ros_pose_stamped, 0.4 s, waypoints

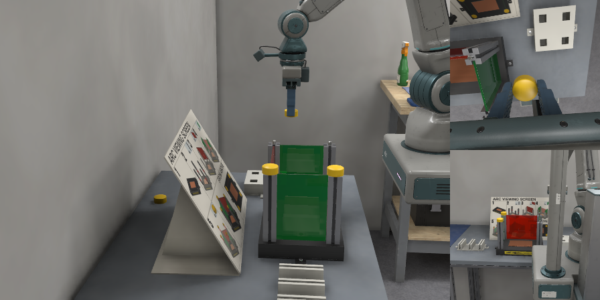R 455 78 264, 1 0 -100, -4 -100 0, 35. Base. Camera 495 1586 619, 9 -95 -30, -100 -9 -2
pose: {position: {x: 0.4549, y: 0.0776, z: 0.2639}, orientation: {x: 1.000, y: -0.018, z: 0.003, w: 0.000}}
gripper: {position: 0.0348}
base: {forward: 0.0000, left: 0.0000, turn_left: 0.000}

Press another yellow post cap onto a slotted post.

pose: {position: {x: 0.3733, y: 0.1639, z: 0.2647}, orientation: {x: 1.000, y: -0.018, z: 0.001, w: -0.001}}
gripper: {position: 0.0246}
base: {forward: 0.0001, left: 0.0000, turn_left: 0.000}
